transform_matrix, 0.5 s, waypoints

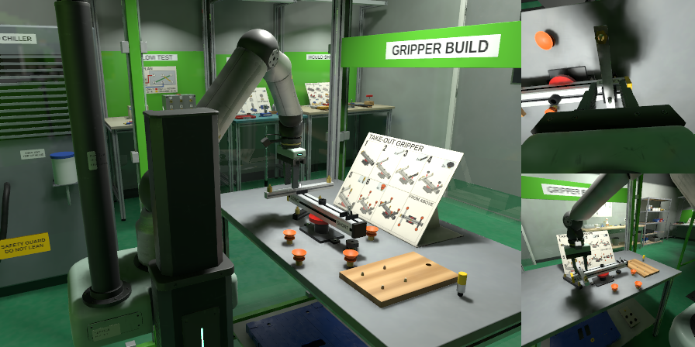R 289 -463 139, 0 -2 -100, 100 -2 0, 40. Base. Camera -831 186 518, 87 -42 -26, -44 -90 -1
matrix: 0.016 1.000 0.000 0.289 1.000 -0.016 -0.016 -0.463 -0.016 0.000 -1.000 0.139; gripper: 0.040
base: 0.000 0.000 0.000

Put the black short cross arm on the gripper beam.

matrix: 0.841 0.540 -0.033 0.318 0.540 -0.842 -0.020 -0.525 -0.038 -0.001 -0.999 0.164
